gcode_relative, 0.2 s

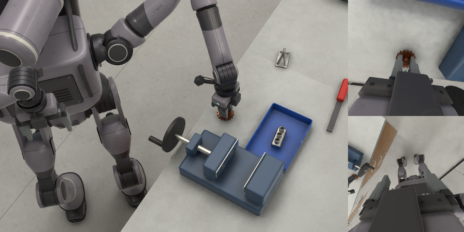R 339 37 339, 0 0 -100, 0 -100 0, 94. L 216 546 24, 0 0 -100, 70 -71 0, 20. Camera 1112 306 1507, -53 4 -85, 21 97 -9

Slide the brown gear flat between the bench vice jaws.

T2 G91 G1 X0.2 Y0.3 Z10.0 A0.0 B0.0 C0.0 S0.0
